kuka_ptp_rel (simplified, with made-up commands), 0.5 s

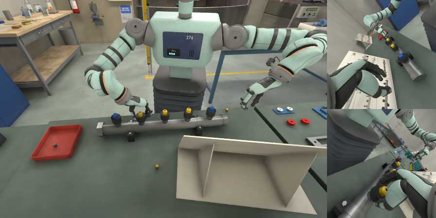R joints 52 42 -30 100 -124 116 84, 438 -126 106, -1 0 -100, -39 92 0, 27, tips 0 19 103, 21 57 105, 6 60 105. L joints 24 92 -9 125 128 -69 -3, 395 277 189, 0 0 -100, -50 87 0, 25, tips 13 -21 105, 20 -58 106, 6 -58 106. Torso joints 234. Base. Camera 860 45 528, -75 -13 -65, -18 98 0

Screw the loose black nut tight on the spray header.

R: PTP_REL {A1 -6.17, A2 -1.03, A3 5.78, A4 7.98, A5 -7.39, A6 -5.29, A7 20.57}
R: GRIP(8.8)
R: SET_thumb({thumb_x 6.8, thumb_y 2.1, thumb_z -2.8})
R: SET_index({index_x 0.1, index_y -1.2, index_z -1.2})
L: PTP_REL {A1 -0.38, A2 0.29, A3 0.37, A4 0.38, A5 -0.05, A6 0.30, A7 0.08}
L: GRIP(24.4)
SET_base({forward 0.0, left 0.2, turn_left 0.04})
